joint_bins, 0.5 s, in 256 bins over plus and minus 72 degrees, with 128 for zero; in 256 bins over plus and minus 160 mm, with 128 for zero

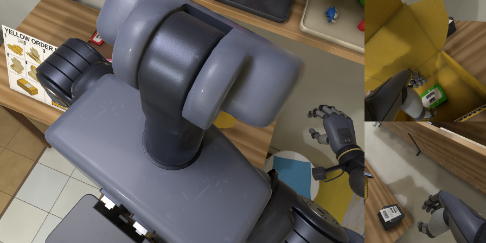R joints 34 85 -66 127 -37 -4 105, 450 -223 1109, 40 35 -85, 63 57 53, 30, tips 15 24 124, 21 69 125, 4 70 125, -12 70 122, -28 72 109. L joints 5 35 -77 117 -25 -86 94, 273 105 850, 0 0 -100, -98 -21 0, 67, tips 15 -6 124, 21 -87 126, 4 -88 125, -13 -89 122, -27 -89 109. Torso joints 877. Base. Camera -58 -62 1812, 36 18 -91, 59 -80 8

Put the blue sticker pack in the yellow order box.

129 128 127 128 128 128 128 80 128 128 128 128 128 128 128 128 128 128 128 128 128 128 128 115 151 139 158 129 109 144 177 128 128 128 128 128 128 128 128 128 128 128 128 128 128 128 128 128 128 128
